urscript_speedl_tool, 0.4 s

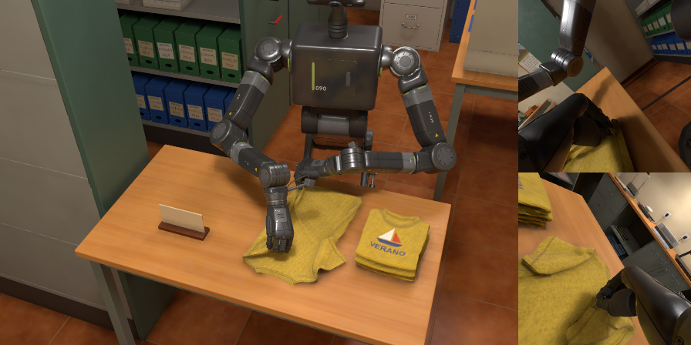R 14 1225 1130, -7 100 -1, 16 0 -99, 0, tips 16 41 125, 22 53 127, 4 48 125, -13 47 122, -28 49 110. L 91 1233 1432, -31 94 14, 86 34 -37, 0, tips 12 -42 124, 22 -50 125, 2 -52 126, -13 -47 122, -27 -49 109. Base. Camera 1260, -3 64 77, 100 5 0

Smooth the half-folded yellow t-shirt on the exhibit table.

speedl(in_tool([0.019, 0.016, 0.000, 0.00, 0.00, 0.02]), a=5) # right
rq_move(255) # right
set_thumb([0.000, 0.000, 0.000]) # right
set_index([0.000, 0.000, 0.000]) # right
set_middle([0.000, 0.000, 0.000]) # right
set_ring([0.000, 0.000, 0.000]) # right
set_little([0.000, 0.000, 0.000]) # right
speedl(in_tool([0.000, 0.000, 0.000, 0.00, 0.00, 0.00]), a=5) # left
rq_move(255) # left
set_thumb([0.000, 0.000, 0.000]) # left
set_index([0.000, 0.000, 0.000]) # left
set_middle([0.000, 0.000, 0.000]) # left
set_ring([0.000, 0.000, 0.000]) # left
set_little([0.000, 0.000, 0.000]) # left
set_base([0.000, 0.000, 0.000])
